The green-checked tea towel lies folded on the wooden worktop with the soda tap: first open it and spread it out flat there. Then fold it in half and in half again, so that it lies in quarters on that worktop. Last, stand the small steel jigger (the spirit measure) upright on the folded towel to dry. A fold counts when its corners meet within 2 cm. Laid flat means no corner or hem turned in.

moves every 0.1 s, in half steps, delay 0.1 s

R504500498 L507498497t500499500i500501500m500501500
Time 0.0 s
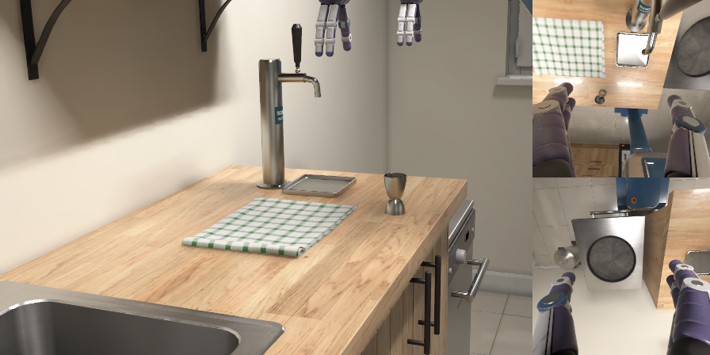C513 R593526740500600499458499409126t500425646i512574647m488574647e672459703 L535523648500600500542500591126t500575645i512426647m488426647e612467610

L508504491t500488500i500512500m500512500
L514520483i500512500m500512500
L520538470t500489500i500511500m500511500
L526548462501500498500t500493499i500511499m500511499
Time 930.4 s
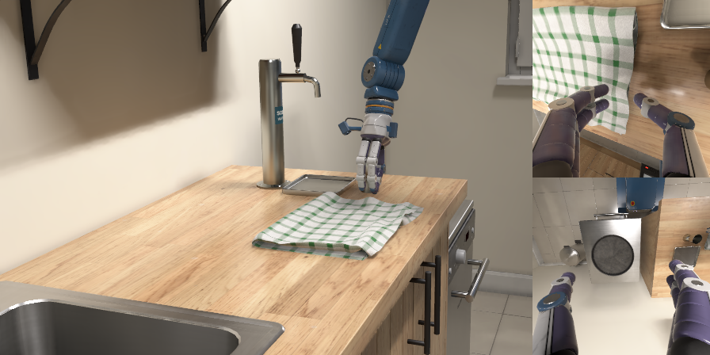C513 R593499740500600499458499409126t500425646i512574647m488574647e672431703 L549594626484593467539536585034t500526646i512475647m488475646e597465631

hold
hold
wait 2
L501500498
hold
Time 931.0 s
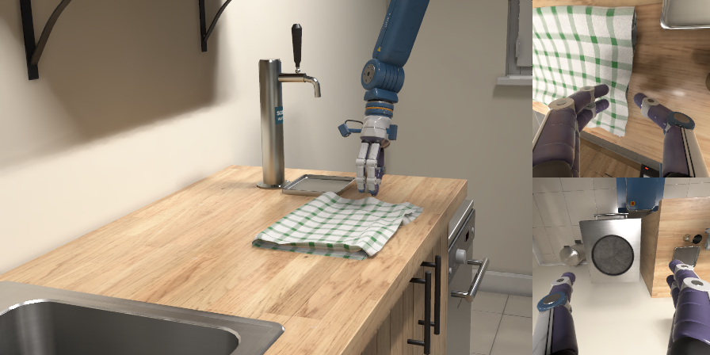C513 R593499740500600499458499409126t500425646i512574647m488574647e672431703 L549594626484593467540536584034t500526646i512475647m488475646e597466631

L502498497
hold
hold
hold
L502506497t500495500i500505500m500505500
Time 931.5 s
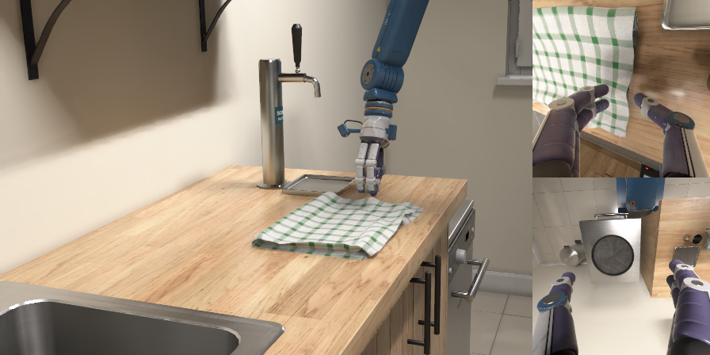C513 R593499740500600499458499409126t500425646i512574647m488574647e672431703 L549594626484593467540536584034t500526646i512475647m488475646e596466631

L501514496
L500516493t500494500i500505500m500505500
L501510491t500495500i500505500m500505500
L499506490t500495500i500505500m500505500
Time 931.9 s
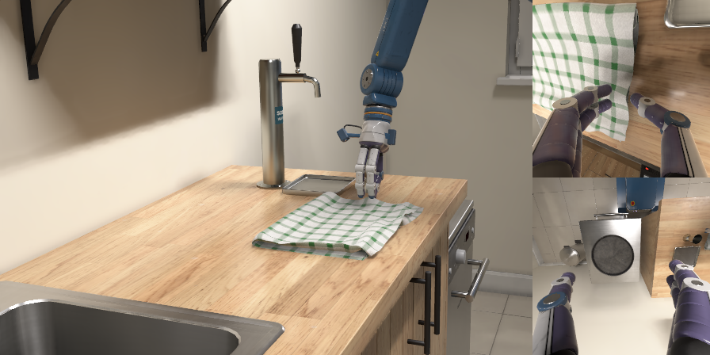C513 R593499740500600499458499409126t500425646i512574647m488574647e672431703 L549597625484593467540536584024t500521646i512480647m488480646e594467630

L499504487t500495500i500505500m500505500
L499502487t500495500i500506500m500505500
L499500487t500495500i500505500m500505500
L499500490t500495500i500506500m500505500
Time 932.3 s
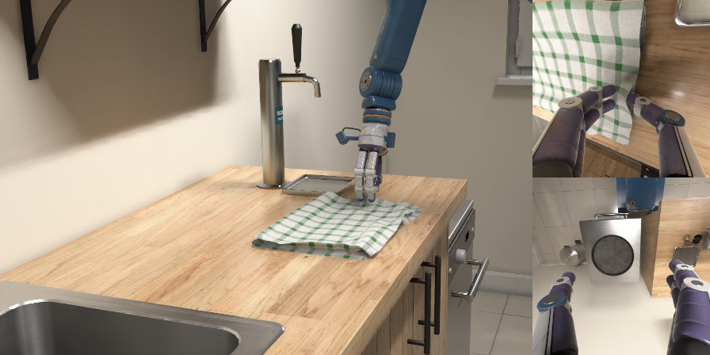C513 R593499740500600499458499409126t500425646i512574647m488574647e672431703 L548598623484593468540536584012t500515646i512486647m488486647e592468628

L502502494t500495500i500506500m500505500
Lt500495500i500506500m500505500
L504500501t500495500i500506500m500505500
L504500501t500495500i500506500m500505500
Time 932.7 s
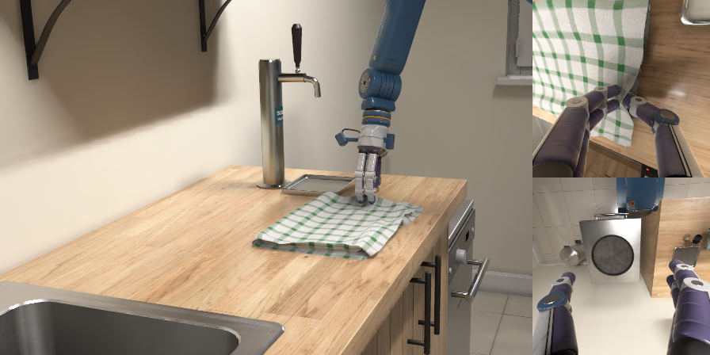C513 R593499740500600499458499409126t500425646i512574647m488574647e672431703 L547598622484593468540536584000t500509646i512492647m488491647e592468627

L504500501t500495500i500506500m500505500
Lt500494499i500506499m500506499
Lt500497499m500507500
Lt500488494i500510495m500509496
